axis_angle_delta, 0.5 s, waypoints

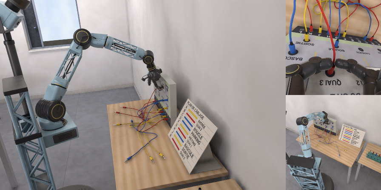R 847 -35 263, 31 4 -95, 18 98 10, 4, tips 0 -14 156, 30 118 163, 0 13 159, -30 117 164. Base. Camera -83 -1439 888, 45 81 -37, 86 -51 -7

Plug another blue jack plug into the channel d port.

position: 0.2 -0.2 0.1; rotation: 0.01 0.81 0.59 0.2; gripper: 1.0; thumb: 0.0 -0.5 0.3; index: 0.0 0.7 -0.6; middle: 0.0 0.2 0.1; ring: 0.0 0.9 -0.8
base: 0.1 0.0 -0.1
